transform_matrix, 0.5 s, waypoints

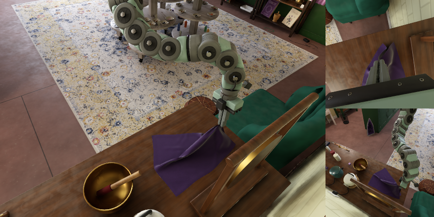R 588 238 108, 14 -1 -99, 99 -3 14, 4. Base. Camera 854 -314 775, -52 43 -74, 59 80 5
matrix: 0.031 0.990 0.138 0.588 1.000 -0.030 -0.007 0.238 -0.003 0.138 -0.990 0.108; gripper: 0.004
base: 0.000 0.000 0.000

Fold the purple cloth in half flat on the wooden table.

matrix: 0.038 0.951 0.306 0.531 0.999 -0.037 -0.009 0.257 0.002 0.306 -0.952 0.077; gripper: 0.006
